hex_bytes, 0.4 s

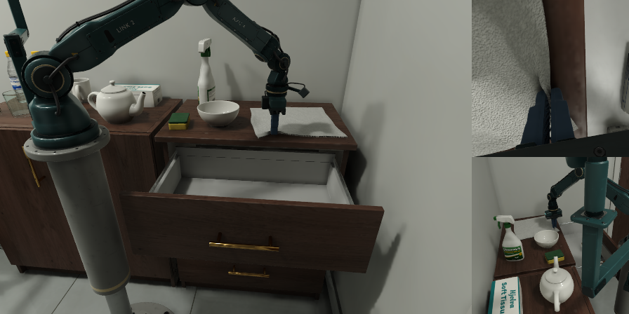R 125 371 882, 0 100 0, 0 0 -100, 4. Camera 591, 0 47 88, 100 0 0

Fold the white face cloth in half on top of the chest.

6B195B6CC7EE8037BEFF8
